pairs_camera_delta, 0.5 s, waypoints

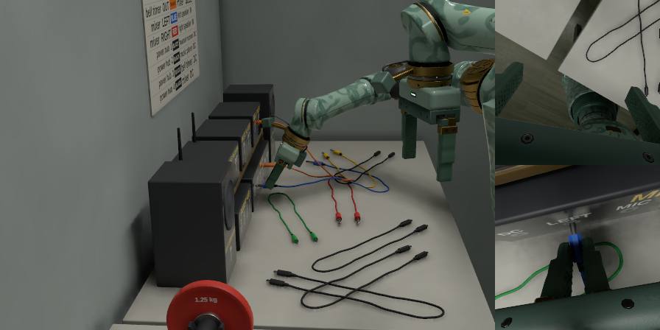R 59 45 1775, -46 83 33, 14 -30 94, 12. L 274 -6 1056, 4 95 30, -20 -29 94, 110. Base. Camera 622, -4 -95 -30

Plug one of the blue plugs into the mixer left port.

R: position x=-14 y=+1 z=+1 rotation rx=+0.0 ry=+0.1 rz=+0.1 grip=-12 | L: position x=+0 y=+0 z=+0 | base forward=+0 left=+0 turn_left=+0.0
